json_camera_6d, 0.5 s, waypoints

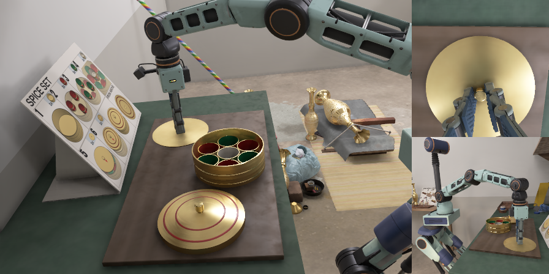R -77 -36 1140, 12 86 50, -21 -47 86, 17. Camera 567, -12 -86 -50
{"arm": {"position": [-0.077, -0.036, 1.140], "rotation": [-0.971, 0.207, -0.123, -0.209, -0.468, 0.859], "gripper": 0.017}}

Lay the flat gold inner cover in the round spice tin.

{"arm": {"position": [-0.081, -0.089, 1.104], "rotation": [-0.971, 0.206, -0.124, -0.209, -0.470, 0.858], "gripper": 0.000}}
